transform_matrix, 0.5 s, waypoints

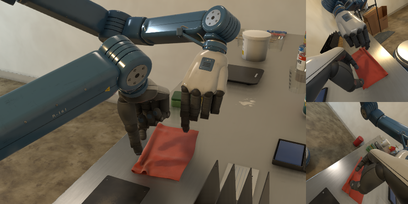R 668 149 62, 10 2 -99, -30 95 -1, 26, tips 22 33 176, 22 98 178, 9 62 105, -14 57 94, -30 55 85. L 742 298 61, -10 -2 -99, -11 99 -1, 26, tips 22 -34 177, 22 -99 178, 9 -62 105, -14 -57 94, -31 -56 85. Camera 1021 -496 530, -40 80 -44, 90 44 -1
right matrix: -0.949 -0.300 0.100 0.668 -0.300 0.954 0.020 0.149 -0.102 -0.011 -0.995 0.062; gripper: 0.026; thumb: 0.022 0.033 0.176; index: 0.022 0.098 0.178; middle: 0.009 0.062 0.105; ring: -0.014 0.057 0.094; little: -0.030 0.055 0.085
left matrix: -0.990 -0.106 -0.097 0.742 -0.104 0.994 -0.024 0.298 0.099 -0.013 -0.995 0.061; gripper: 0.026; thumb: 0.022 -0.034 0.177; index: 0.022 -0.099 0.178; middle: 0.009 -0.062 0.105; ring: -0.014 -0.057 0.094; little: -0.031 -0.056 0.085

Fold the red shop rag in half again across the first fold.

right matrix: -0.960 -0.256 0.118 0.664 -0.255 0.967 0.025 0.217 -0.120 -0.006 -0.993 0.042; index: 0.022 0.099 0.178
left matrix: -0.989 -0.096 -0.113 0.747 -0.094 0.995 -0.025 0.234 0.114 -0.015 -0.993 0.041; index: 0.022 -0.100 0.178; middle: 0.008 -0.062 0.105; little: -0.030 -0.056 0.085
